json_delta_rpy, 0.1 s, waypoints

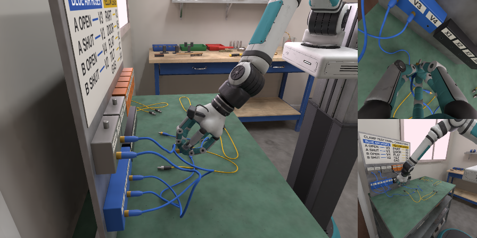R 627 445 153, 62 4 -79, -15 -97 -17, 3, tips 0 -9 143, 8 -3 142, 4 5 142, -4 12 145, -10 -8 145. Base. Camera 638 1001 520, 1 -90 -45, -100 -1 1

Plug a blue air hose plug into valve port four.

{"arm": {"position": {"x": 68.0, "y": 31.9, "z": -13.5}, "rotation": {"roll": 1.2, "pitch": -0.4, "yaw": -2.7}, "grip": 0.10, "thumb": {"thumb_x": 0.0, "thumb_y": 16.7, "thumb_z": -12.1}, "index": {"index_x": -25.9, "index_y": 9.0, "index_z": -22.0}, "middle": {"middle_x": -14.9, "middle_y": -21.7, "middle_z": -21.8}, "ring": {"ring_x": 15.8, "ring_y": -28.5, "ring_z": -25.8}, "little": {"little_x": 28.9, "little_y": 16.0, "little_z": -26.1}}, "base": {"forward": -0.1, "left": -0.1, "turn_left": 0.0}}
